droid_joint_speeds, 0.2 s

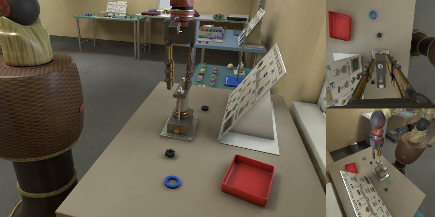R joints 22 14 30 88 0 47 -96, 568 -216 1007, 1 -1 -100, -96 28 -1, 36. Torso joints 256. Base. Camera 495 -913 1263, 4 89 -44, 100 -3 3

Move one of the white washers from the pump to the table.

[-0.18, -0.01, 0.01, 0.01, 0.00, -0.01, 0.18, 0.73, 0.000, 0.000, 0.000, 0.00]
